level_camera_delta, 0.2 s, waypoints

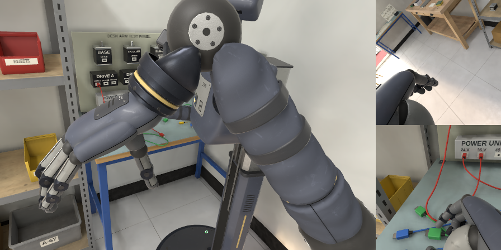R -264 605 1050, -57 74 -35, -53 0 85, 19, tips 15 23 124, 15 70 125, 7 44 75, -10 41 66, -21 39 59. L -87 224 247, 0 100 0, 97 0 22, 96, tips 15 12 123, 21 -106 124, 4 -106 125, -13 -107 122, -28 -104 102. Base. Camera 666, 4 46 89, 100 -9 0

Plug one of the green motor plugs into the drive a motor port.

R496504502500499500500t500500500i500500500m500500500l500500500 L500500500 B500500500
